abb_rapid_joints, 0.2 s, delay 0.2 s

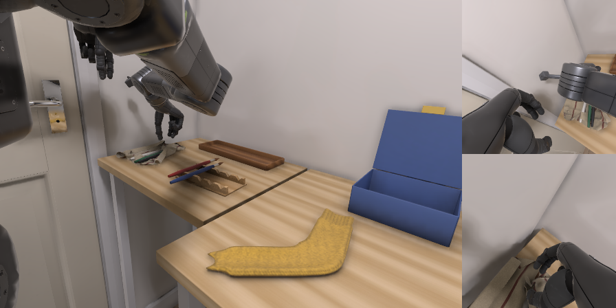R joints 65 26 -61 61 27 -75 81, 676 -263 56, 12 11 -99, 71 -71 0, 35, tips 15 22 125, 24 72 125, 7 72 125, -9 40 65, -22 39 59. L joints 101 -3 -86 76 61 -90 80, 518 -118 262, 0 1 -100, -100 -5 0, 38, tips 15 -20 125, 23 -74 126, 6 -73 126, -10 -40 66, -21 -39 60. Torso joints 328. Base. Camera -242 -285 273, 93 -22 -30, -22 -97 3
T_ROB_R: MoveAbsJ [65.2,25.6,-61.2,60.5,27.3,-74.7,80.6], vmax, fine, tool0;
T_ROB_R: g_MoveTo 35.3;
T_ROB_R: Set_thumb [14.6,21.8,124.6];
T_ROB_R: Set_index [23.6,72.3,125.3];
T_ROB_R: Set_middle [6.6,71.9,125.4];
T_ROB_R: Set_ring [-9.5,40.3,65.4];
T_ROB_R: Set_little [-21.6,39.1,59.3];
T_ROB_L: MoveAbsJ [100.6,-3.2,-85.8,75.7,61.4,-90.2,80.2], vmax, fine, tool0;
T_ROB_L: g_MoveTo 38.3;
T_ROB_L: Set_thumb [15.2,-20.2,124.7];
T_ROB_L: Set_index [23.4,-73.6,125.6];
T_ROB_L: Set_middle [6.4,-73.3,125.6];
T_ROB_L: Set_ring [-9.8,-39.9,66.1];
T_ROB_L: Set_little [-21.0,-39.5,59.7];
Set_torso [328.4];
Set_base [0.0,0.0,0.0];

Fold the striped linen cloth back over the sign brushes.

T_ROB_R: MoveAbsJ [64.4,21.6,-62.4,52.9,25.3,-71.1,79.9], vmax, fine, tool0;
T_ROB_R: g_MoveTo 35.2;
T_ROB_R: Set_thumb [14.7,21.6,124.6];
T_ROB_R: Set_index [23.6,72.5,125.2];
T_ROB_R: Set_ring [-9.5,40.4,65.1];
T_ROB_R: Set_little [-21.5,39.1,59.4];
T_ROB_L: g_MoveTo 38.2;
T_ROB_L: Set_thumb [14.9,-19.6,124.5];
T_ROB_L: Set_index [23.3,-74.1,125.5];
T_ROB_L: Set_middle [6.6,-73.9,125.9];
T_ROB_L: Set_ring [-9.8,-39.8,66.0];
T_ROB_L: Set_little [-20.8,-39.5,59.8];
Set_base [0.1,0.0,0.0];
